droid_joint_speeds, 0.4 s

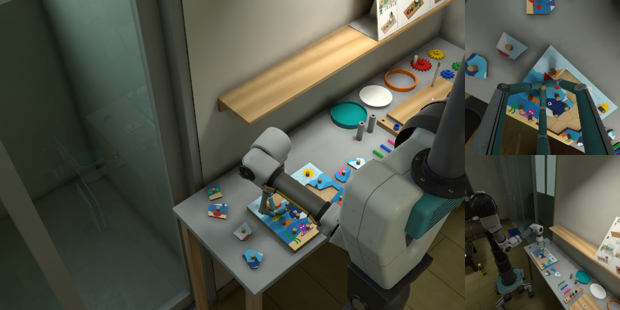R joints 2 -11 -14 97 -15 -103 92, 429 -129 33, 1 -8 -100, 16 -98 8, 7, tips 0 -8 199, 10 6 199, -9 6 199. Torso joints 519. Base. Camera -224 515 1262, 54 -41 -73, -64 -77 -4

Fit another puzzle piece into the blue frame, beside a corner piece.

[0.00, 0.00, 0.00, 0.02, 0.00, -0.02, -0.01, 0.90, 0.000, -0.041, 0.010, 0.047, 0.025, 0.014, -0.049, 0.025, 0.016, 0.000, 0.000, 0.000, 0.000]
